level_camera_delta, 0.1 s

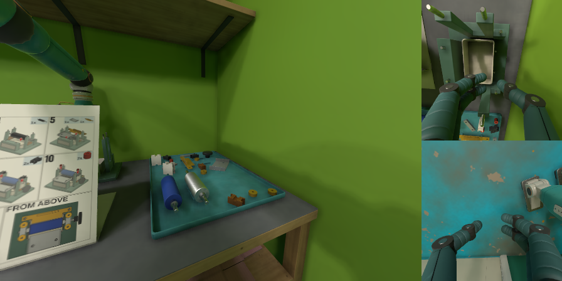R 99 700 -466, 0 100 0, -41 0 91, 33, tips 0 -26 146, 12 24 147, -12 24 147. L -498 99 565, -1 100 -3, -43 2 90, 18, tips 0 18 146, 12 -17 147, -12 -17 147. Base. Head 46 11. Camera 1047, 0 19 98, 100 0 0

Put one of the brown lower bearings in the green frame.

R500500500500500500501t500500500i500500500m500500500 L501475500500500500501t500500500i500500500m500500500 B500500500 E500500
